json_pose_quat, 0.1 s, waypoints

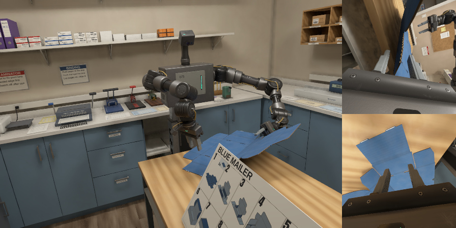R 654 -203 107, -11 24 -96, -91 -41 0, 44. L 573 229 31, 27 -94 -20, -48 -31 82, 44. Base. Camera 1621 -594 594, -92 27 -29, 30 95 -8
{"right": {"position": [0.654, -0.203, 0.107], "rotation": [0.073, -0.831, 0.540, 0.111], "gripper": 0.044}, "left": {"position": [0.573, 0.229, 0.031], "rotation": [0.578, 0.765, -0.114, 0.262], "gripper": 0.044}, "base": [0.000, 0.000, 0.000]}

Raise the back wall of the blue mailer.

{"right": {"rotation": [0.074, -0.832, 0.538, 0.111]}, "left": {"rotation": [0.576, 0.765, -0.116, 0.264], "gripper": 0.004}}
